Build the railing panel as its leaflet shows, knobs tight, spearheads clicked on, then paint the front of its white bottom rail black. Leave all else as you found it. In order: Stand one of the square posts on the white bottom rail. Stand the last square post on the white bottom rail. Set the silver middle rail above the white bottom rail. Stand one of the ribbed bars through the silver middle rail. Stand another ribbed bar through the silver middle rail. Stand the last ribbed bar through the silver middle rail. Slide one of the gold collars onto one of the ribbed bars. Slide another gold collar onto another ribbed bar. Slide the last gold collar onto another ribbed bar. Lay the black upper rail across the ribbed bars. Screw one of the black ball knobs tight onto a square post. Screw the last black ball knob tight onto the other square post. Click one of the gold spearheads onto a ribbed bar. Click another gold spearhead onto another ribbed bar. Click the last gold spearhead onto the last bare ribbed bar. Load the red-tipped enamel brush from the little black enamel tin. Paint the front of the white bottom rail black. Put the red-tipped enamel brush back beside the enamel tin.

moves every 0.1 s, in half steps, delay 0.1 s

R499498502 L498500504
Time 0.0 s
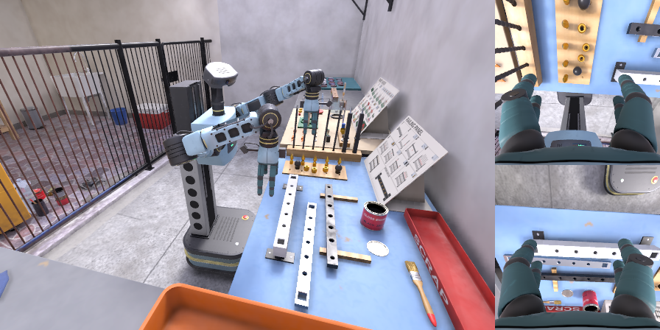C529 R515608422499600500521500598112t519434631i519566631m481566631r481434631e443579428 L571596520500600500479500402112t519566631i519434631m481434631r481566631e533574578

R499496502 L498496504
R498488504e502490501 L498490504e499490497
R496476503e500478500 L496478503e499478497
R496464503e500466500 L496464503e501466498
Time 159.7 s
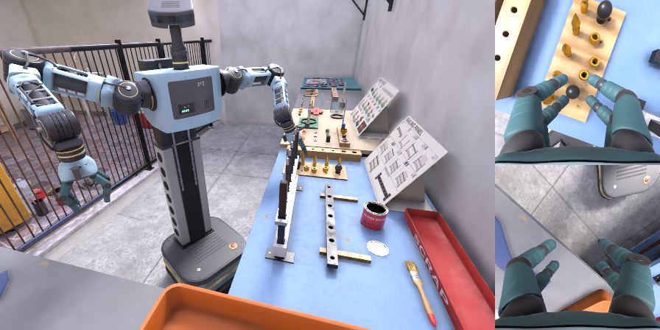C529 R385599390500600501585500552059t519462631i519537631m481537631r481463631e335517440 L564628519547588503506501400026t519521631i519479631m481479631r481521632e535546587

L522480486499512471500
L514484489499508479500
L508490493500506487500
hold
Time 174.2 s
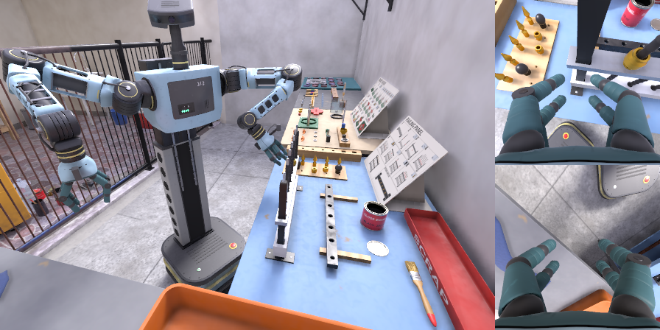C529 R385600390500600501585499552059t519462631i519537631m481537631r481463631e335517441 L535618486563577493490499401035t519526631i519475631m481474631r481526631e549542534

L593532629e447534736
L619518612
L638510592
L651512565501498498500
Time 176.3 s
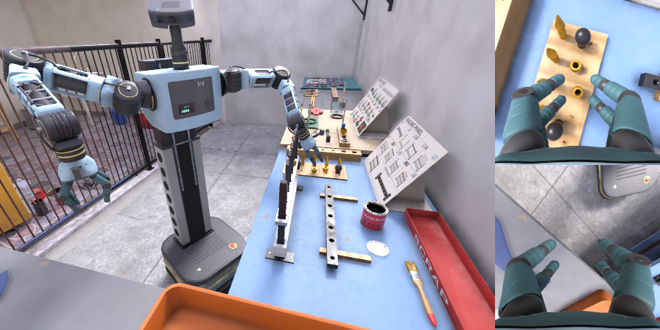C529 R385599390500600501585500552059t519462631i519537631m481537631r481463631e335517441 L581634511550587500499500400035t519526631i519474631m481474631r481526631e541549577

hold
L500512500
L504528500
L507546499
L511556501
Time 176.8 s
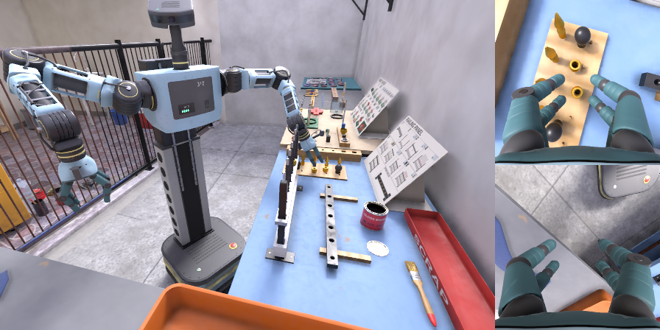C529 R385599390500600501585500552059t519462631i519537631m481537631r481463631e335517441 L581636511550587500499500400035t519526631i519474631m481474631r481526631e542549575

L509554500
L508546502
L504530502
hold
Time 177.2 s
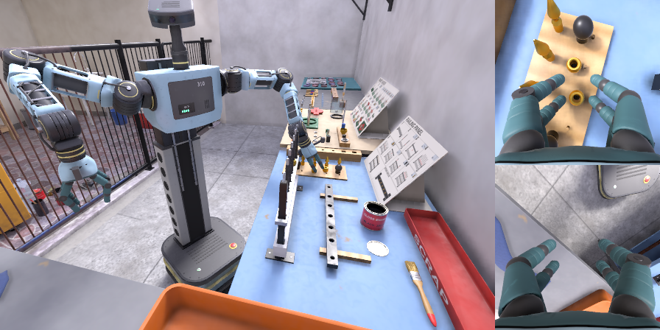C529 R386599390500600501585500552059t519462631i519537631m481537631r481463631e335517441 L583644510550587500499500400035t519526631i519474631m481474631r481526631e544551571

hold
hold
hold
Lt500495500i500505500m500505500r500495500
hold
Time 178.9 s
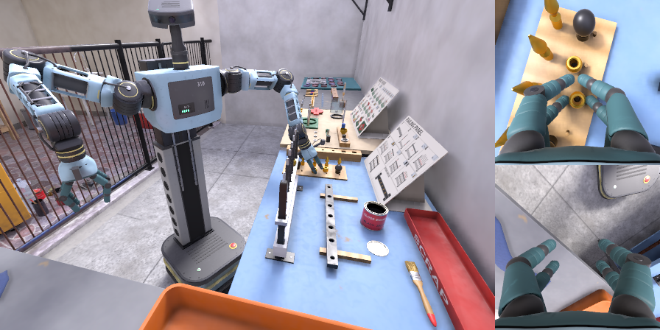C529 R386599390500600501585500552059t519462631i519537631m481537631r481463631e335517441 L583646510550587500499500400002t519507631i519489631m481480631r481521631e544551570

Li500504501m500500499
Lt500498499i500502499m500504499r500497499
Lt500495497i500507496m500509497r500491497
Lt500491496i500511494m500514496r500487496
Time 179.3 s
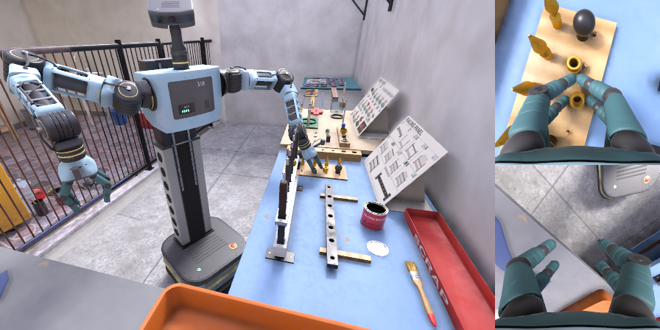C529 R386599390500600501585500552059t519462631i519537631m481537631r481463631e335517441 L583646510550587500499500400000t519505631i519491631m481480631r481520631e544551570

Lt500491496i500513494m500515495r500486495
hold
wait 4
L500492500
L500482500
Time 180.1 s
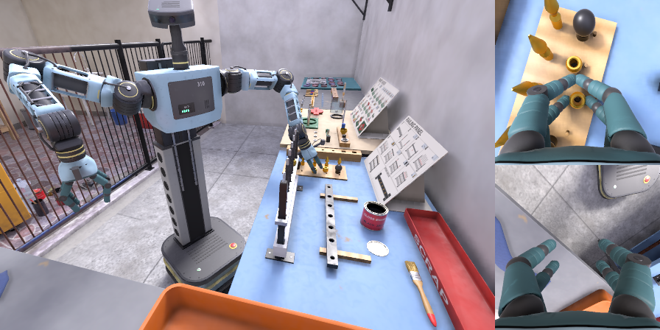C529 R386599390500600501585500552059t519462631i519537631m481537631r481463631e335517441 L583646510550587500499500400000t519503631i519492631m481482631r481519631e544551570

L499468502
L499454502
L499450502
L499454502
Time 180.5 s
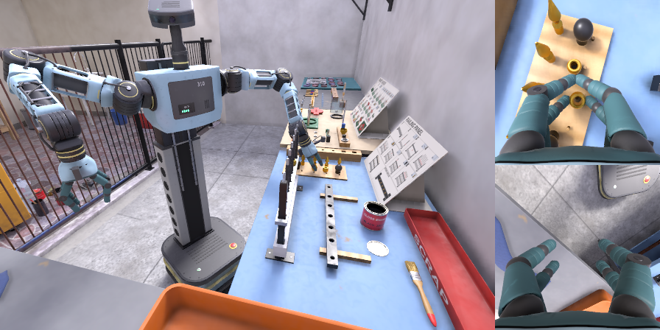C529 R386599390500600501585500552059t519462631i519537631m481537631r481463631e335517441 L583641510550587500499500400000t519503631i519492631m481482631r481519631e543550572

L499466502
hold
hold
hold
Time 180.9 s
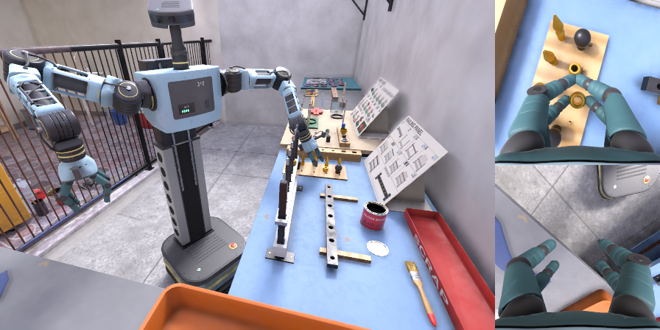C529 R385599390500600501585500552059t519462631i519537631m481537631r481463631e335517441 L583636510550587500499500400000t519503631i519492631m481482631r481519631e542549575

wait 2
L498480499
L498460499
L493428497500502500500
L487402494500506500500
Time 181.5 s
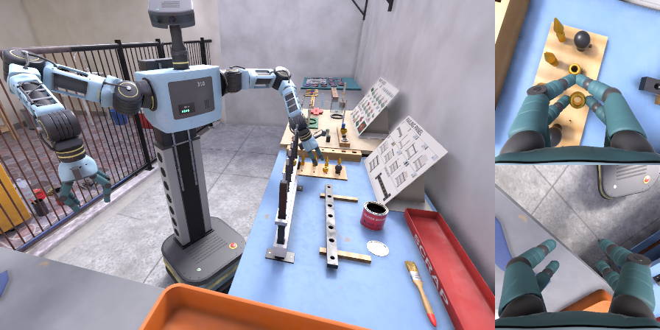C529 R386599390500600501585500552059t519462631i519537631m481537631r481463631e335517441 L583634510550587500499500400000t519503631i519492631m481482631r481519631e541549576

L481372489500510500500
L475348483500516500500
L468330478500518500500
L466322475500520500500
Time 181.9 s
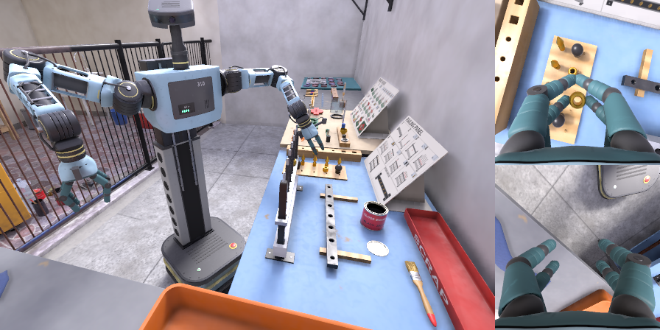C529 R386599390500600501585500552059t519462631i519537631m481537631r481463631e335517441 L581617509550587497495500400000t519503631i519492631m481482631r481519631e538547582

L466320475500520500500
L464320474502520501500
L458326462502522501500
L453338444503522499500e528456451
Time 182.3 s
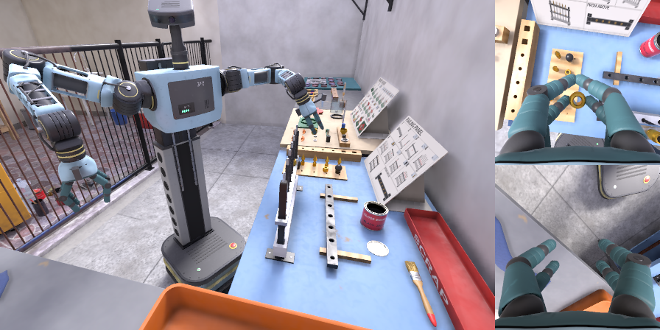C529 R386599390500600501585500552059t519462631i519537631m481537631r481463631e335517440 L576589504549587492484499401000t519503631i519492631m481482631r481519631e536544584

L446364419501518498500e541440424
L440394394
L434432369500506500500
L432464354
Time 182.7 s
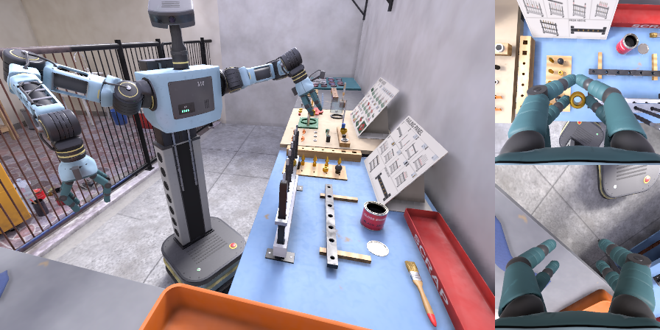C529 R386599390500600501585500552059t519462631i519537631m481537631r481463631e335517440 L569569495548587487475500403000t519503631i519492631m481482631r481519631e542537575

L430488345
L430500340e511448334
L430504340e496456332
L430506340e480464333
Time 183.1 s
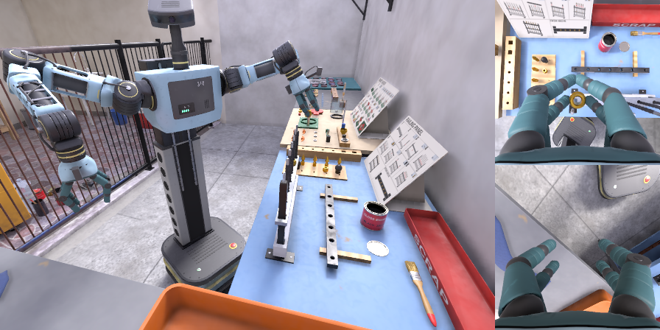C529 R386599390500600501585500552059t519462631i519537631m481537631r481463631e335517441 L558563470548587488474501403000t519503631i519492631m481482631r481519631e547527551

L430508340
L430508340
L431510338
L433508339
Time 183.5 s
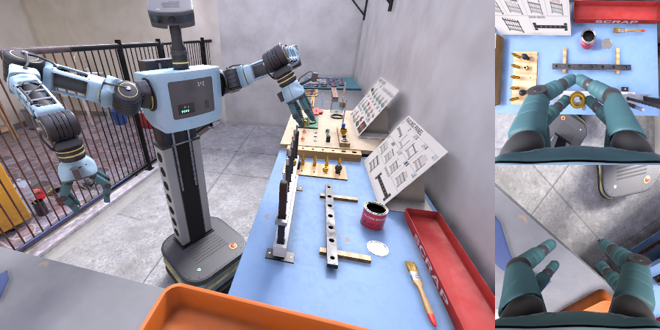C529 R385599390500600501585500552059t519462631i519537631m481537631r481463631e335517441 L548564445548587488474501403000t519503631i519492631m481482631r481519631e543522525

L432508341
L434508346
L439508362
L448508382
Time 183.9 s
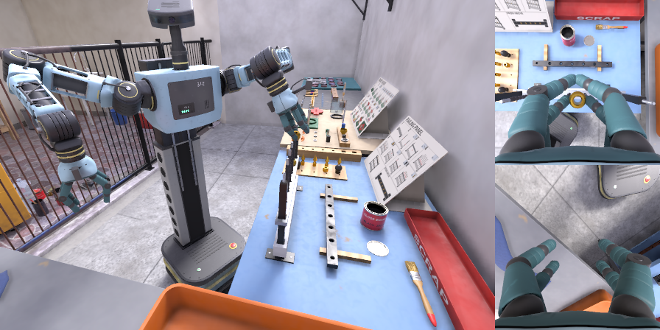C529 R385600390500600501585500552059t519462631i519537631m481537631r481463631e335517441 L537565419548587488474501403000t519503631i519492631m481482631r481519631e530523500

L462512413
L477516442
L488514470
hold
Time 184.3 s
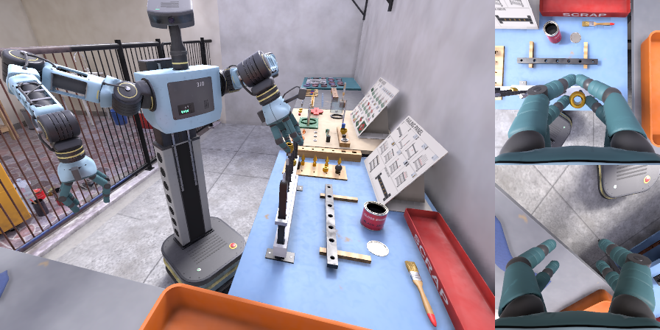C529 R385600390500600501585500552059t519462631i519537631m481537631r481463631e335517441 L530567403548587488474501403000t519503631i519492631m481482631r481519631e514526486

hold
hold
hold
L501498503500500500500
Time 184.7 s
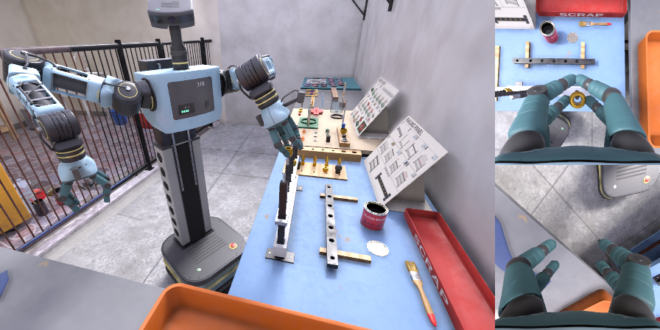C529 R385599390500600501585499552059t519462631i519537631m481537631r481463631e335517441 L530568401548587487473500404000t519503631i519492631m481482631r481519631e512528485

hold
L501506503
L502518505
L502532505
L502542505
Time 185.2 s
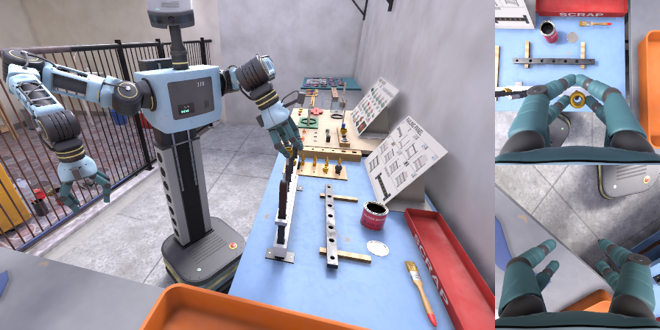C529 R385599390500600501585499552059t519462631i519537631m481537631r481463631e335517441 L530569401548587487474500404000t519503631i519492631m481482631r481519631e512528485

L499548506498500495500
L495550506494500484500
L493550505491500472500
L490554506489500464500
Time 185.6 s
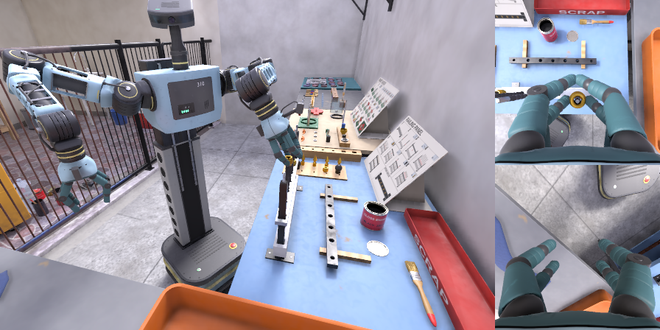C529 R385600390500600501585499552059t519462631i519537631m481537631r481463631e335517441 L530576401551585486474500404000t519503631i519492631m481482631r481519631e514531485

L490556506489500457500
L489558508488500455500
L490558506488500455500
L488558506486500456500
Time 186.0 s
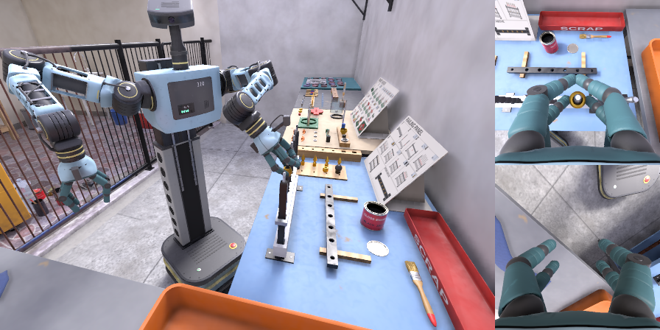C529 R385599390500600501585499552059t519462631i519537631m481537631r481463631e335517441 L529585402568572482474500403000t519503631i519492631m481482631r481519631e514533484

L490560506489500464500
L493564505492502476500
L496568505
L498572504
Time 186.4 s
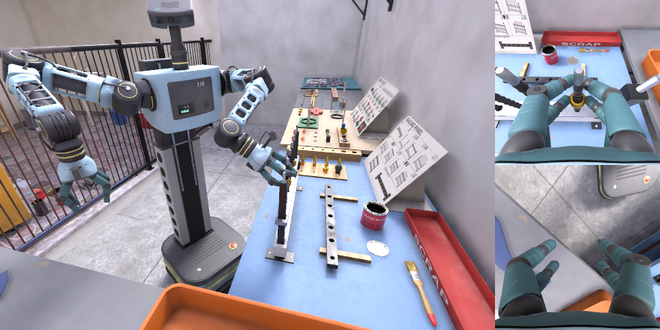C529 R385600390500600501585499552059t519462631i519537631m481537631r481463631e335517441 L528594402581555478474500403000t519503631i519492631m481482631r481519631e510538482

L498566504
L498556504500500500500
L498538504
hold
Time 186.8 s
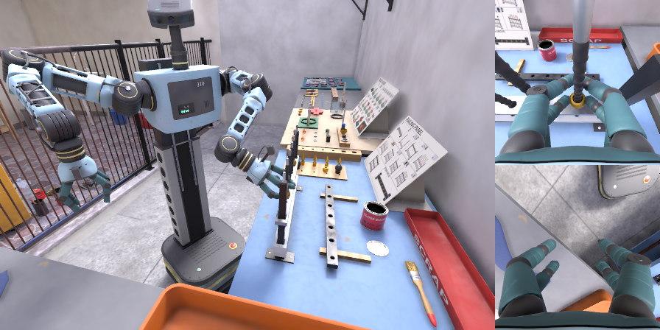C529 R385599390500600501585499552059t519462631i519537631m481537631r481463631e335517441 L528604402582553477473500404000t519503631i519492631m481482631r481519631e508545481

hold
L500502504
hold
hold
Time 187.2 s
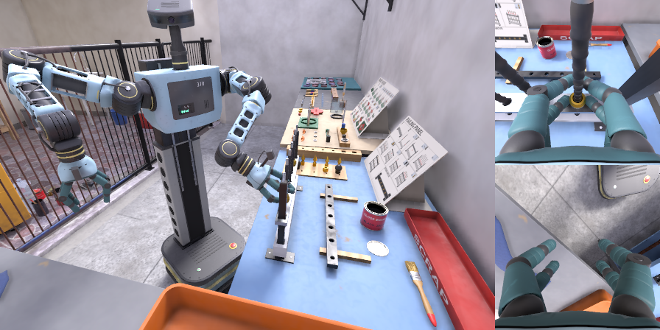C529 R385599390500600501585499552059t519462631i519537631m481537631r481463631e335517441 L528607402582553477473500404000t519503631i519492631m481482631r481519631e507546480

hold
hold
hold
L500498504
L502498505
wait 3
Lt500495497i500510495m500512496r500488496
Lt500506499i500499498m500504498r500496498
Lt500518501i500487500m500496500r500504500
